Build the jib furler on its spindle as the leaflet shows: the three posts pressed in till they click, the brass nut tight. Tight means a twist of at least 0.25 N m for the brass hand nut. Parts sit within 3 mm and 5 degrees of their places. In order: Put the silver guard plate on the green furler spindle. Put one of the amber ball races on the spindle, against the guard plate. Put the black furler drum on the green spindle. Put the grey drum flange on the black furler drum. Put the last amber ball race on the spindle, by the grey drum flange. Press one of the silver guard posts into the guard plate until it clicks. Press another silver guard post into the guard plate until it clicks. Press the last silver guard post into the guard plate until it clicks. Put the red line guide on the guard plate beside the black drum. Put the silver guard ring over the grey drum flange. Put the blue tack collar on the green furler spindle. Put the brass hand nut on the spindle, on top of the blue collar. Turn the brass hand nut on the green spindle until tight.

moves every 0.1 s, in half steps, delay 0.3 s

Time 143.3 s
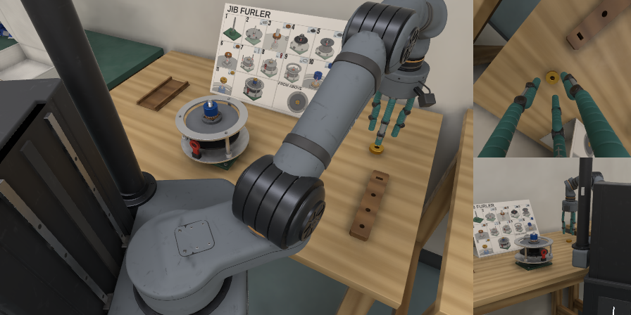C544 R582639411500600500449500414053e545552367

R501540501
R500528500
R499514499
R500504500
hold
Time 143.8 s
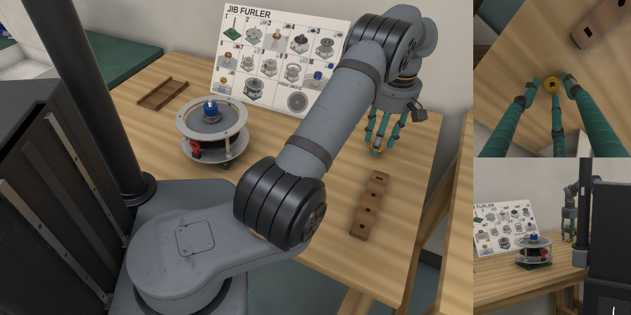C544 R582650412500600500449500414053e546557368

R500500500500500500460
R500500500500500500460
R500500500500500500460
R500500500500500500460
R500500500500500500463
hold
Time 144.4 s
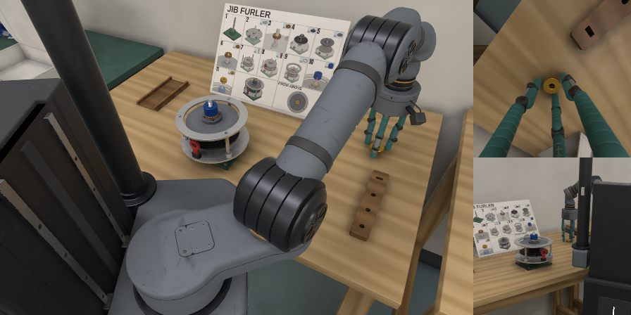C544 R582651412500600500449500414045e547557368

hold
hold
hold
hold
R500476500500496500500
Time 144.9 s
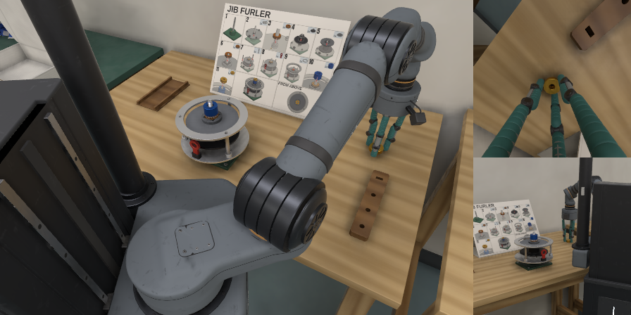C544 R582651412500600500449500414036e547557368

R494454500500492500500
R463444504500486500500
R429448507500478500500
R408452506500474500500
R400458506499476501500
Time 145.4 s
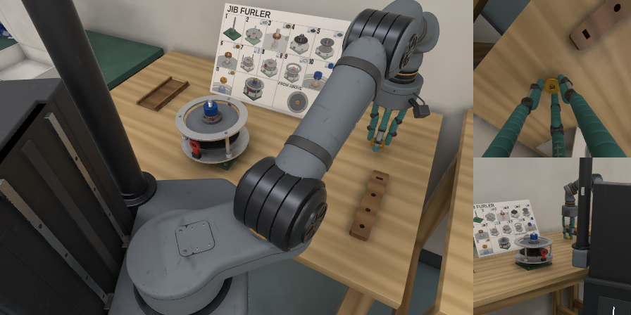C544 R581646412500600500452500412036e546555368

R398462508497476503500
R398464508497476503500
R395464508499476501500
R395464508499474501500
R397462507499474501500
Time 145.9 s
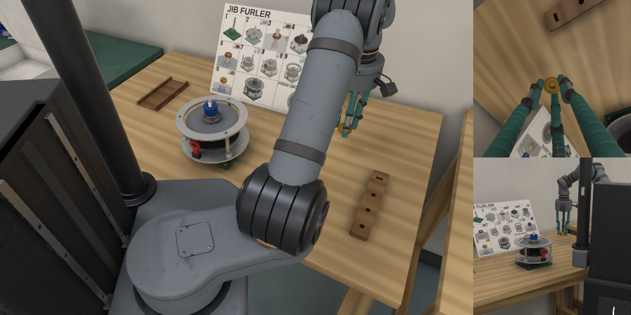C544 R555633414501600500475501403036e531540364

R398464508499476501500
R397464509499476501500
R397462509499474501500
R398462508499474501500
R398462508499476501500
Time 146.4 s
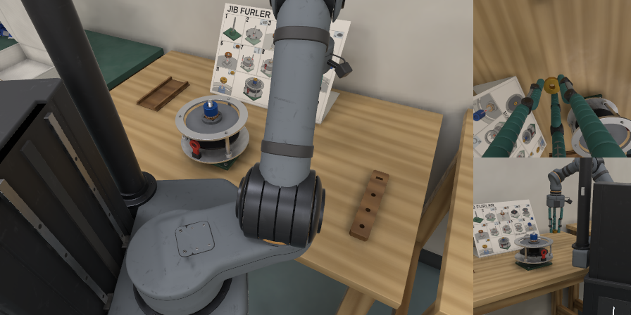C544 R527622416501600500498500400036e515530361

R398464508499476501500
R400464509500476500500
R398462508500476500500
R398462508499476501500
R401466508499474501500
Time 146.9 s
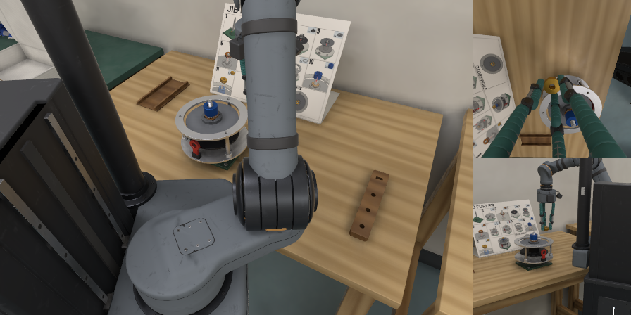C544 R499612418501600500522500403036e502525360

R407472508501476501500
R434496506501480501500
R465518502499484501500e488514513
R487520502
hold
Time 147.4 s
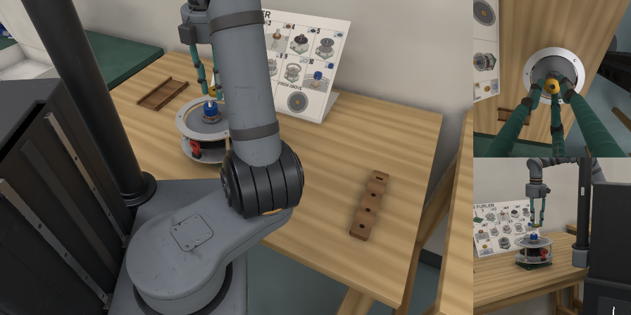C544 R474604420501600500543500410036e489523362

R500500500501500501500
hold
hold
hold
hold
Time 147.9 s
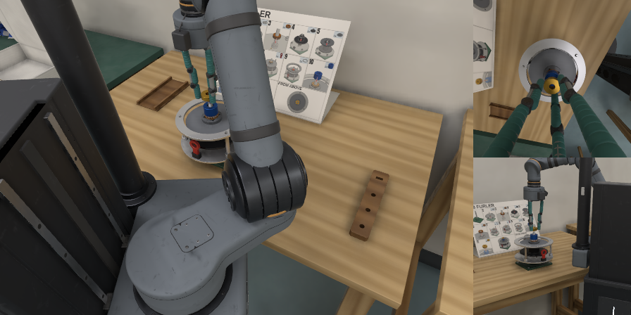C544 R469606420500600500549500413036e488525364

R501504499
R504508498
R503510500
R500512500
R499512499
R500510500
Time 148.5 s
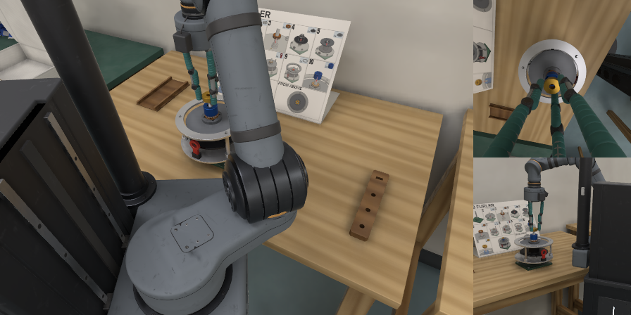C544 R470608420500600500549500413036e488525364

hold
R501504499
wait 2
R501504499500546500500
R500502500500592500500
R500502500499608501500
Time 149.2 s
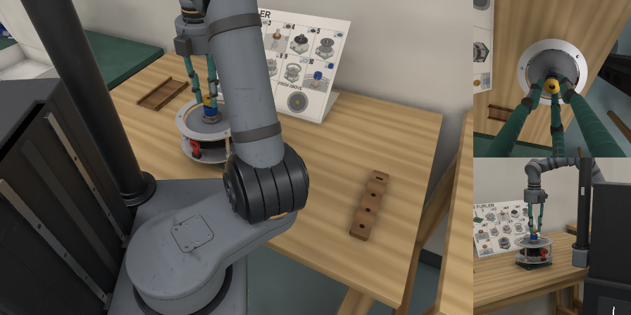C544 R469610420500600500549500413036e488525364

R500502500500610503500
R500500500500610503500
R500500500500608503500
R499500499500608503500
R499500499500610503500
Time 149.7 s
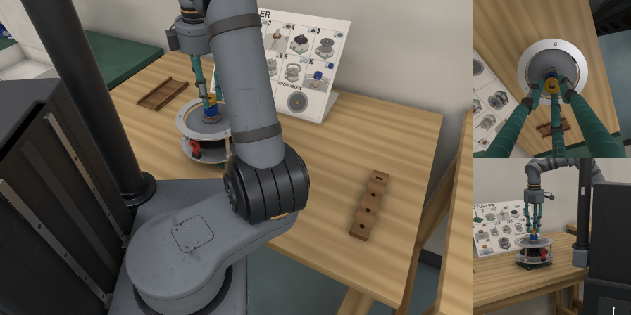C544 R469610420500600500465500406036e488526364

R499500499500610503500
R499500499500608503500
R499500499500608503500
R499500499501610501500
R499500499501610501500
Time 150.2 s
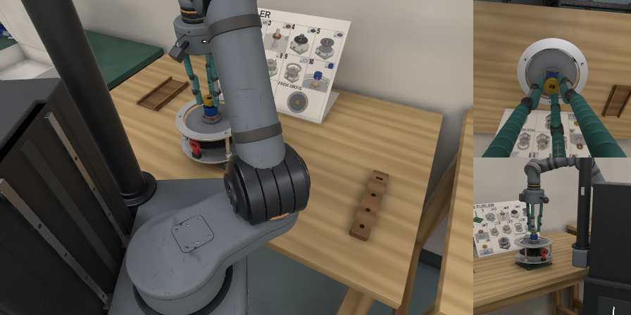C544 R469610420501600500404501473036e488526365

R499500499501608501500
R499500499501608501500
R499500499501606501500e504510496
R499500499501606501500
R499500499501608501500
